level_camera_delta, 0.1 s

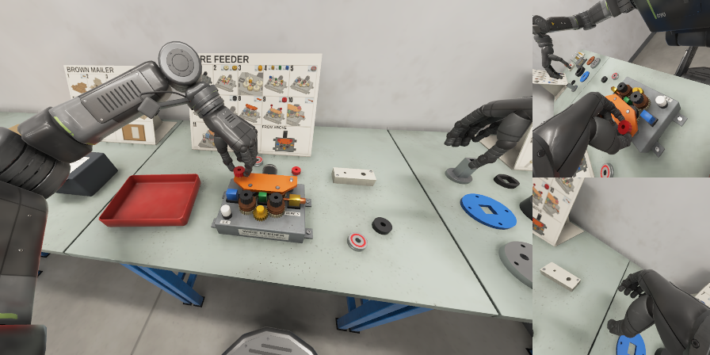R 406 243 305, -14 99 3, 10 -2 100, 58, tips 15 11 124, 21 83 126, 4 83 125, -12 84 122, -27 85 109. L -71 292 315, 0 100 0, -88 0 47, 14, tips 15 -26 125, 15 -66 126, 6 -43 74, -10 -40 66, -22 -39 60. Base. Head 8 35. Camera 396, -2 71 70, 100 3 0

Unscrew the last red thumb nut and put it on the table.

R500500500500500500499t500500500i500500500m500500500r500500500l500501500 L500500500500500500486t501490498i501508498m500500498r500500498l501500498 B500500500
